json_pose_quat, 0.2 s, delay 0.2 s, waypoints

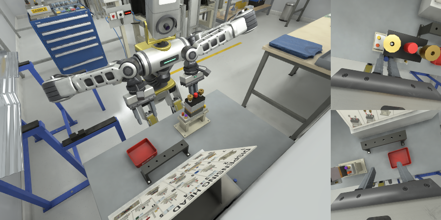R 320 -267 223, 34 0 -94, -1 -100 -1, 60. L 297 14 175, 26 0 -96, -1 -100 0, 13. Base. Camera 722 -428 714, -58 36 -73, 57 82 -5
{"right": {"position": [0.320, -0.267, 0.223], "rotation": [0.002, -0.985, 0.008, -0.172], "gripper": 0.060}, "left": {"position": [0.297, 0.014, 0.175], "rotation": [0.000, 0.991, -0.007, 0.133], "gripper": 0.013}, "base": [0.000, 0.000, 0.000]}

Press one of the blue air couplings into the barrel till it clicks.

{"right": {"rotation": [0.001, -0.985, 0.005, -0.172]}, "left": {"position": [0.297, 0.014, 0.178], "rotation": [0.001, 0.991, -0.011, 0.130], "gripper": 0.012}}
